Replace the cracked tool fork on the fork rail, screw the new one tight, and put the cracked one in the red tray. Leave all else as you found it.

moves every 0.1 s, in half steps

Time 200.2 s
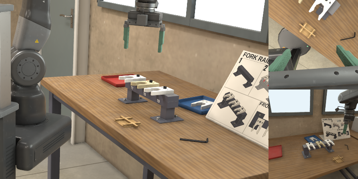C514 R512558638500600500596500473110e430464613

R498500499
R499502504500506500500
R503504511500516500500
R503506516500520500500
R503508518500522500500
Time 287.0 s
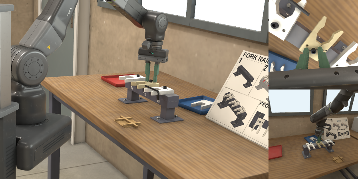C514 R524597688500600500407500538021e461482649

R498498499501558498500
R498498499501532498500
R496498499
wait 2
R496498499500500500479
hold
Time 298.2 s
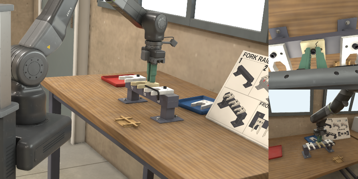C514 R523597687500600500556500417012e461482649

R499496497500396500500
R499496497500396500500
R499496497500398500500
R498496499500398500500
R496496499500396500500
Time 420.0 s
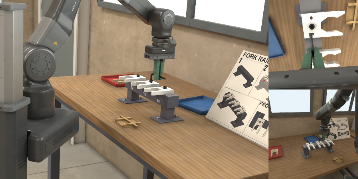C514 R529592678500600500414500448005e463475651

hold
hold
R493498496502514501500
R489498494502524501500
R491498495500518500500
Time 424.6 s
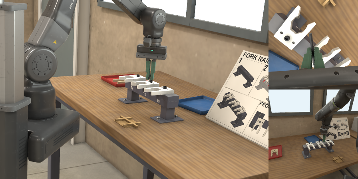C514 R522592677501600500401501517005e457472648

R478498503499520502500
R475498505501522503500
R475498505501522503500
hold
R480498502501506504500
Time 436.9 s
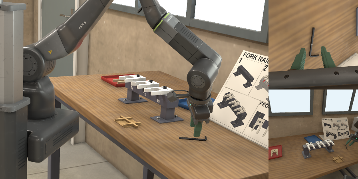C514 R559616607506590542482459589036e498495607

R473450487487500502523
R467444485482498503500
R463438486480498502534
R461434485479498501500
R459432484478498503514
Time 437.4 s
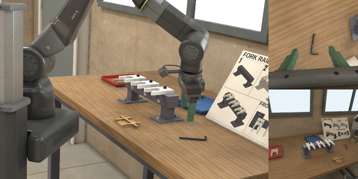C514 R550599602504596526481475595083e483483612

R458430482475498505500
R458428482476498503512
R459430483478498503500
R463436484480500504511
R467442485482500503500
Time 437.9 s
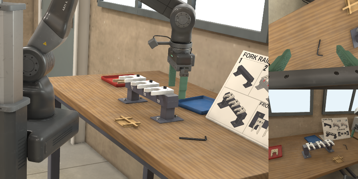C514 R539581597501600506481495598110e466472617

R470450488484498503500
R482470492489498503500
R494490498
hold
hold
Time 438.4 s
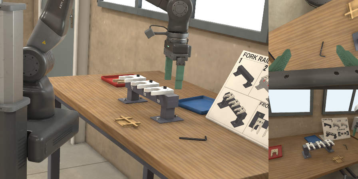C514 R536576596500600499480501598110e460470618

hold
hold
hold
hold
hold
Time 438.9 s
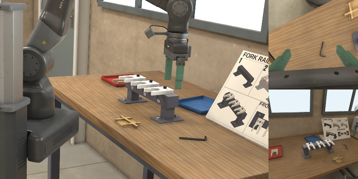C514 R536576596500600499480501598110e460470618

hold
hold
hold
hold
hold
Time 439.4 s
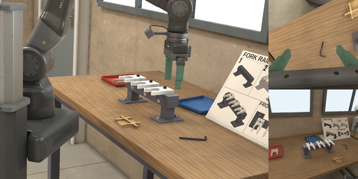C514 R536576596500600499480501598110e460470618

done
